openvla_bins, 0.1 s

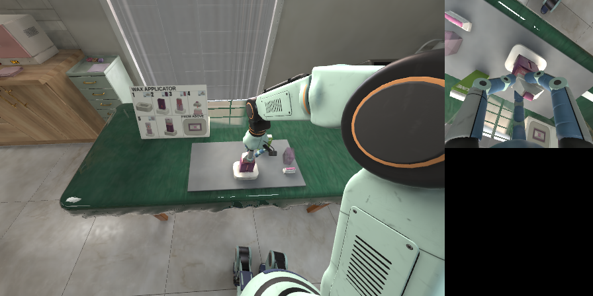R 134 31 649, 7 61 79, -100 7 3, 20, tips 0 -14 145, 18 10 145, -18 10 144. Base. Camera 1464, 0 -61 -79

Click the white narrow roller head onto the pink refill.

128 128 127 127 128 128 10 128 126 129 130 129 130 126 129 130 128 128 128
